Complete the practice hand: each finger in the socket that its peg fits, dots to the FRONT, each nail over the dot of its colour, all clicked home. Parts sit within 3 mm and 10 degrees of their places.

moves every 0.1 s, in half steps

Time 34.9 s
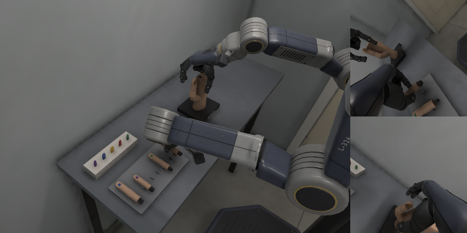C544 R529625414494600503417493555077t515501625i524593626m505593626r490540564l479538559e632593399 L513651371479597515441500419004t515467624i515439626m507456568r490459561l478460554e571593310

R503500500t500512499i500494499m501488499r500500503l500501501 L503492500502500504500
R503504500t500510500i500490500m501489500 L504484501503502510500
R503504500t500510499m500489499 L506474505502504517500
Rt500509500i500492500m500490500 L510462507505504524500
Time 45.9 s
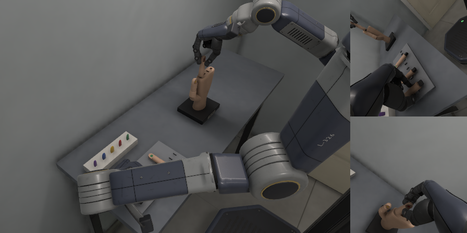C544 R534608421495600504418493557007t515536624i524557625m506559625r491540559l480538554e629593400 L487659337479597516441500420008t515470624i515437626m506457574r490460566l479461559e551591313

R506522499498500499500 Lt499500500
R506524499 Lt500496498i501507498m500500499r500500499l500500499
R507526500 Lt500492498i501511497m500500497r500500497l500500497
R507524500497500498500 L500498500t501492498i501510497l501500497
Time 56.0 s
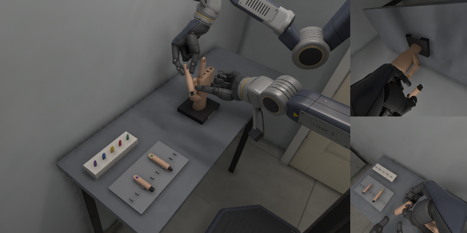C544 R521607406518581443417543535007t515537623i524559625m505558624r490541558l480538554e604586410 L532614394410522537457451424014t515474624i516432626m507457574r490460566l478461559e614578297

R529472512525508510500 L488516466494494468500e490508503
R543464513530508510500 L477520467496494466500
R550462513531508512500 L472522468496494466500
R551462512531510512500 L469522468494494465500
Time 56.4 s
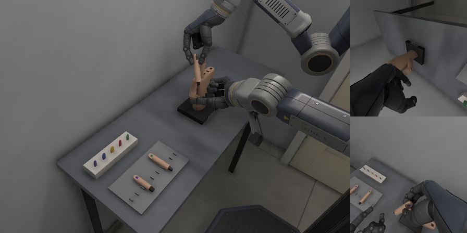C544 R529600410507592462417527548007t515537623i524559625m505558624r490541558l480538554e611589408 L528619386417545532449460424014t515474624i516432626m507457574r490460566l478461559e610581298

R550464511531510512500 L467522467494494465500
R546472515533508510500 L467522467494494465500
R544480521533508510500 L467522467494494465500
R539492528531508512500 L467522467494494465500
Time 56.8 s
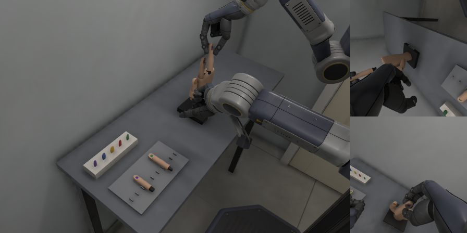C544 R539594415496599485419506558007t515537623i524559625m505557624r490541558l480538554e621592403 L521625379431567527443471423014t515474624i516432626m507457574r490460566l478461559e601587302

R531504532527508511500 L467522467494496465500
R519516527521506506500 L467524467494496465500
R506522522515504504500 L467526467494494465500
R491528518 L467526467494494465500
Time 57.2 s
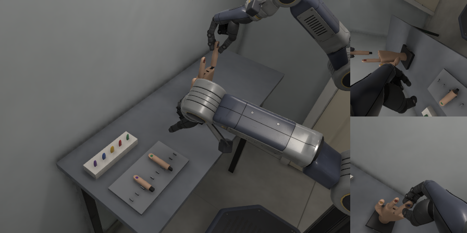C544 R542597422490600502422491562007t515537623i524559625m505557624r490541558l480538554e632593399 L515631372451584521439484422014t515474624i516432626m507457574r490460566l478461559e588591307

R482530514 L467524467496494466500
R480528510 L469526468496494466500
R484524508 L474530472494496468500
R492514504 L479534479496498476500
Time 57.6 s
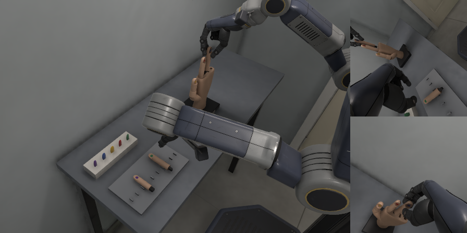C544 R538603425490600502422491562007t515537623i524559625m505557624r490541558l480538554e631593399 L509637366470594517440496420014t515474624i516432626m507457574r490460566l478461559e573593310

R499502502 L485538483498498486500
L493538490499498494500
L498532496
L501518498
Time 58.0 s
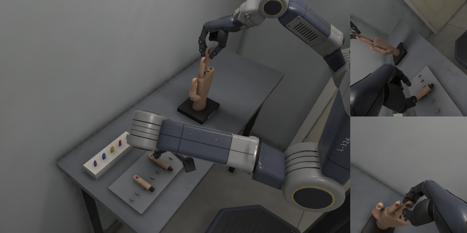C544 R538604425490599503422491562007t515537623i524559625m505557624r490541558l480538554e631593399 L506647363480597515441500419014t515474624i516432626m507457574r490460566l478461559e569593311

L503506500
hold
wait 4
L502498501
hold
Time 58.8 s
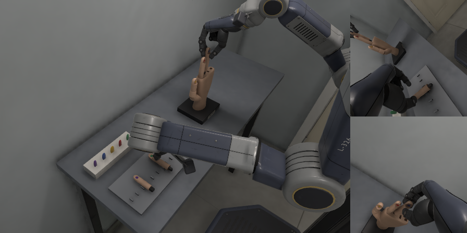C544 R538604425490599503422491562007t515537623i524559625m505557624r490541558l480538554e631593399 L506647363479597515441500419014t515474624i516432626m507457574r490460566l478461559e569593311

hold
L503498500
hold
L501508498
R502500501 L500524497
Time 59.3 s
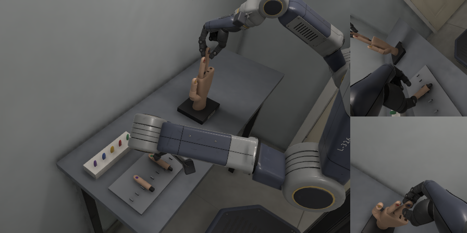C544 R538604425490599503422491562007t515537623i524559625m505557624r490541558l480538554e631593399 L506648363479597515441500419014t515474624i516432626m507457574r490460566l478461559e569593311

L500534497
R502500501 L500538497
L498536499
L500528500
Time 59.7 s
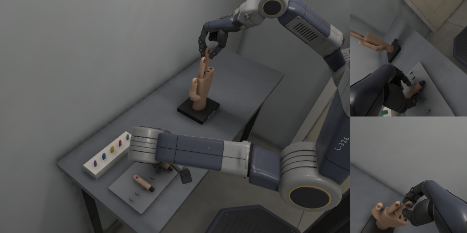C544 R537604426490599502422491562007t515537623i524559625m505557624r490541558l480538554e631593399 L506657362479597515441500419014t515474624i516432626m507457574r490460566l478461559e568593311

L503518500
hold
hold
R503498500 Lt500496500i500505500
R503500500 Li500506500
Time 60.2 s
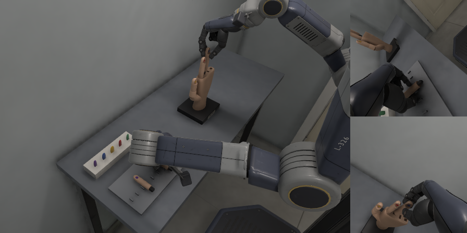C544 R538604426490599503422491562007t515537623i524559625m505557624r490541558l480538554e631593399 L506659362479597515441500419013t515473624i515433626m507457574r490460566l478461559e567593311

Lt500496500i500507500
R503500500 Lt500496500
Lt500496500i501505499
L500502497t500498500
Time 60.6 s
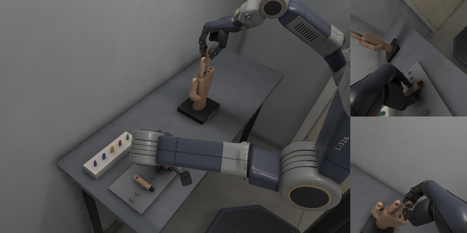C544 R538604426490599502422491562007t515537623i524559625m505557624r490541558l480538554e632593399 L506659363479597516441500419006t515468624i515437626m507457574r490460566l478461559e568593311

Lt500497499i501508498
R501502498 Lt500493498i502513497m500500497r500500497l501500497
R503506500
R503508500 Lm500500497r500500497
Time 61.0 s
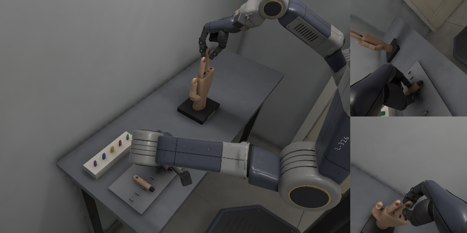C544 R538605426490599502422491562007t515537623i524559625m505557624r490541558l480538554e632593398 L506659363479597516441500419003t515467624i515439626m507457572r490460564l479461558e568593311

R502510497 Lt501493498m500500497r500500497l500500498
R502510497 Lt500495498i501510497m500500497l500500498
L500500497t500497499i501508498m500500497r500500497l500500498
L500492497t500498500i501507498m500500497r500499498l500499498
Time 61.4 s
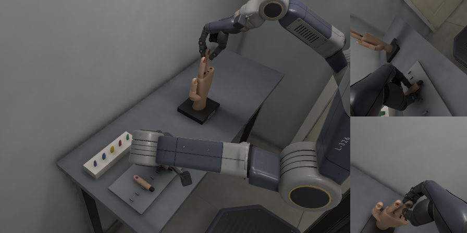C544 R538605426489599503422490562007t515537623i524559625m505557624r490541558l480538554e633593398 L506659363479597516441500419003t515467624i515440626m507457568r490460560l479461555e567593311

L500482497t500497500i501508498m500499499l500499499
R504510498 L500474500i501506498r500499500l500499500
L502474501t501496499i501504499m500500501r500500501l500500501
L502476501t500497499m500500502r500500502l500500502
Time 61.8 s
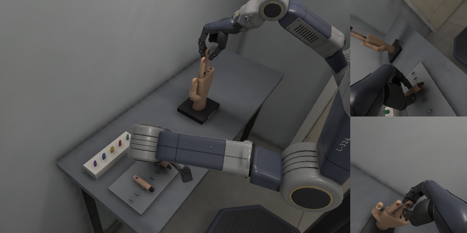C544 R538605426489599503422490562007t515537623i525559625m505557624r490541558l480538554e633593398 L506654362479597515441500419005t515469625i516442626m507456567r490459560l479460554e568593311

L502480501i500503499r500500502
L502488501t500498499m500500503r500500502l501501502
Lr500500502
Lt501496499
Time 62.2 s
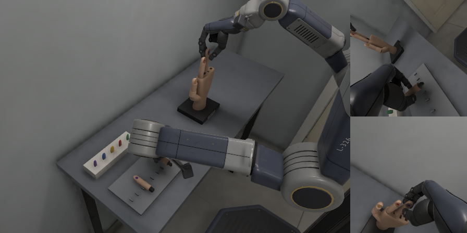C544 R538605426489599503422490562007t515537623i525559625m505557624r490541558l480538554e633593398 L506651362479597515441500419006t515470624i516442626m507456570r490459562l479461556e568593311

Lt501493499i501505499
R506508499 Lm500500499r500500499l500500499
R506500499 Li501505499m500500498l500499499
R504492498 Lt500495499r500500498
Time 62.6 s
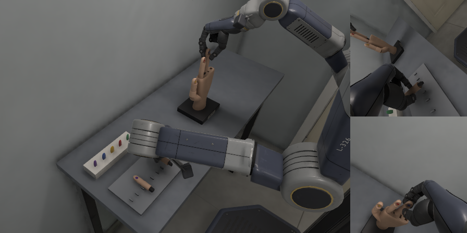C544 R538605426490599503422490562007t515537623i525559625m505557624r490541558l480538554e632593398 L506651362479597515441500419005t516468625i516441626m507456570r490459562l479461556e568593311

R502492497
hold
Lt500497499i500504499
Lt501497499i500503499m500500501r500500501
